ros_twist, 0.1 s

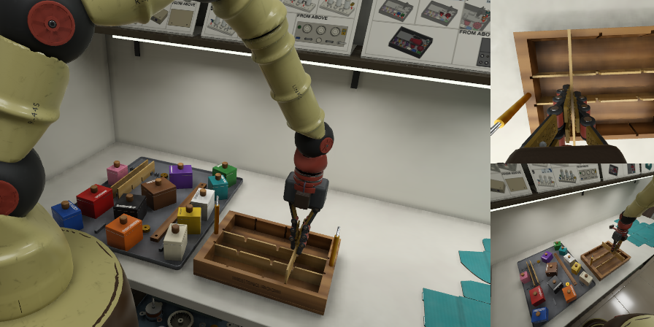R 599 -126 955, 0 1 -100, -42 91 0, 3. Base. Camera -55 -549 1545, 65 61 -45, 71 -70 6

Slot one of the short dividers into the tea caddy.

twist: {linear: {x: 0.008, y: 0.004, z: -0.002}, angular: {x: 0.00, y: 0.00, z: 0.00}}
gripper: {position: 0.000}
cmd_vel: {linear: {x: 0.000, y: 0.000}, angular: {z: 0.00}}
